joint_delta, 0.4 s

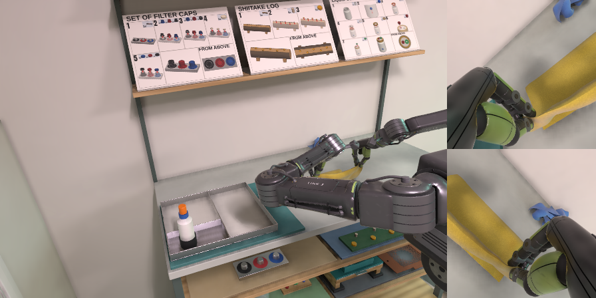R joints 98 39 -104 110 -130 62 -108, 536 -99 112, 12 0 -99, 97 23 12, 0, tips 15 36 124, 24 47 124, 7 48 126, -10 43 56, -22 42 51. L joints 77 38 -79 111 40 -80 69, 537 110 111, 13 1 -99, -99 7 -13, 0, tips 15 -37 124, 25 -47 125, 6 -46 124, -10 -43 56, -22 -42 51. Torso joints 410. Base. Camera -330 694 699, 88 -23 -41, -28 -95 -9

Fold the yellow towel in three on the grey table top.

R487494496494502498504501t504534483i494485492m497483489r499500500l501499501 L491503498491513510486500t505464482i493515492m498515491r499500500l501501500 B500500500
